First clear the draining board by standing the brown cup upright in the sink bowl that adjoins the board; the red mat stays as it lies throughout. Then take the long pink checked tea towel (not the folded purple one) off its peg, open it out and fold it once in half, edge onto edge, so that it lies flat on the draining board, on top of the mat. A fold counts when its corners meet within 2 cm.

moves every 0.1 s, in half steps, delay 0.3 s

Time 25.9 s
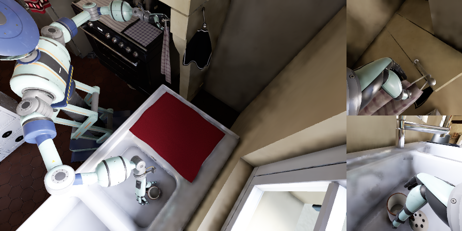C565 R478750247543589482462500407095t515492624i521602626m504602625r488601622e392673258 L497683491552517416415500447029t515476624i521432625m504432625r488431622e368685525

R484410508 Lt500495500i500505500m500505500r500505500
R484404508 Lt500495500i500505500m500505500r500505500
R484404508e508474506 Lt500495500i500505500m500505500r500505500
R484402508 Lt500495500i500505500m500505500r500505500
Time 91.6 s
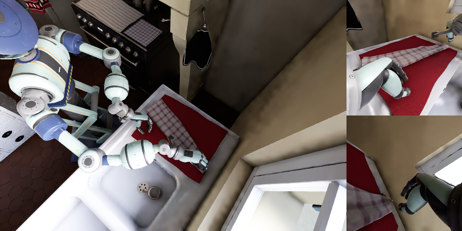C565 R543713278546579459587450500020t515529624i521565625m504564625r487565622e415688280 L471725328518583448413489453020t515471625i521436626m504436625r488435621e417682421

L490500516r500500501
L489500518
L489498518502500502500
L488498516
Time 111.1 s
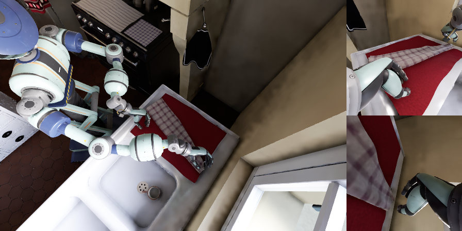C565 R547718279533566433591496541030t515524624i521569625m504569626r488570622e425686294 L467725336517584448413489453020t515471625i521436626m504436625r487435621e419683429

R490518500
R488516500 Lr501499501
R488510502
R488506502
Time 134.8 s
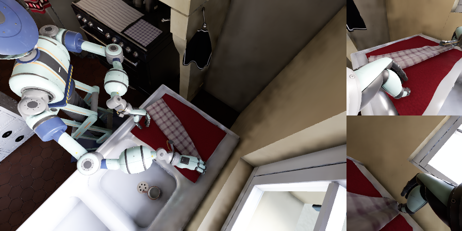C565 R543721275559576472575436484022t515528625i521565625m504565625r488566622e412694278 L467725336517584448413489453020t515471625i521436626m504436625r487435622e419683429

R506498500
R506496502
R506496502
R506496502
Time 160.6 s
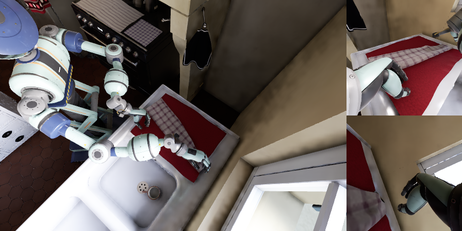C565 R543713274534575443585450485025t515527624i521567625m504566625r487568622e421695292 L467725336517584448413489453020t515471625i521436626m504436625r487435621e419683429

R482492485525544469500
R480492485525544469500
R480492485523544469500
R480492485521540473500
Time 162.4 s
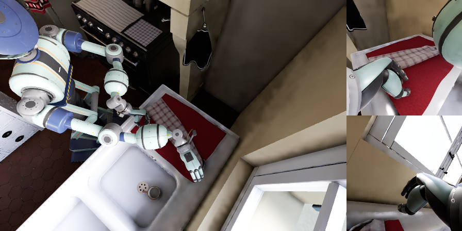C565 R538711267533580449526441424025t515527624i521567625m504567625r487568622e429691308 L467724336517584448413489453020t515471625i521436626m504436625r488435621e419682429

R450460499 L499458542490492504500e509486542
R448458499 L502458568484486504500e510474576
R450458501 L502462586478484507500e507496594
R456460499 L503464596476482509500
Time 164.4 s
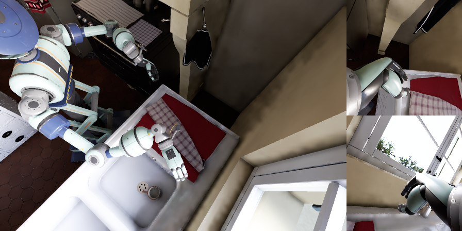C565 R518693267534579450526440424025t515527624i521567625m504567625r487568622e417698287 L481708408541542419454433442020t515471625i521436626m504436625r487435621e402692496

hold
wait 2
R494498498
hold
hold
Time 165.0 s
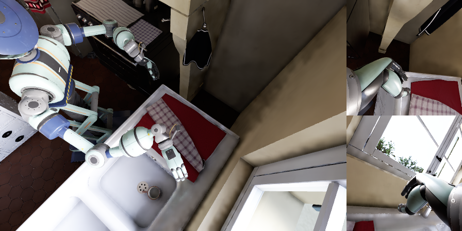C565 R518694267534579450526440424025t515527624i521567625m504567625r487568622e417698287 L482708411542541419456431443020t515471625i521436626m504436625r487435621e401693497

hold
hold
hold
hold
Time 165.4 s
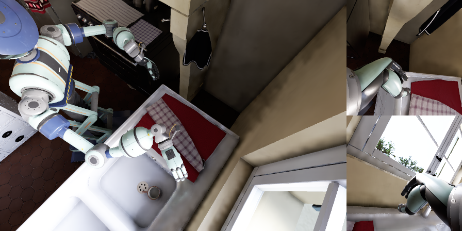C565 R518693267534579450526440424025t515527624i521567625m504567625r487568622e417698287 L482708411542541419456431443020t515471625i521436626m504436625r487435621e401693497

hold
hold
hold
hold
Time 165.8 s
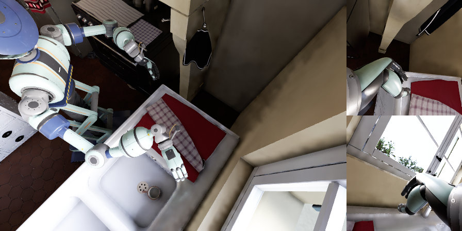C565 R518694267534579450526440424025t515527624i521567625m504567625r487568622e417698287 L482708411541541419456431443020t515471625i521436626m504436625r487435621e401693497

hold
hold
hold
hold
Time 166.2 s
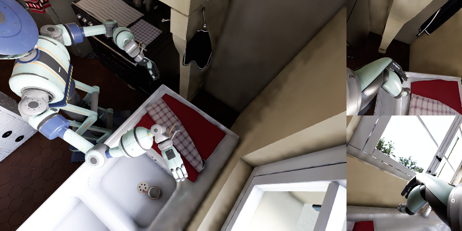C565 R518694267534579450526440424025t515527624i521567625m504567625r487568622e417698287 L482708411541541419456431443020t515471625i521436626m504436625r487435621e401693497

done
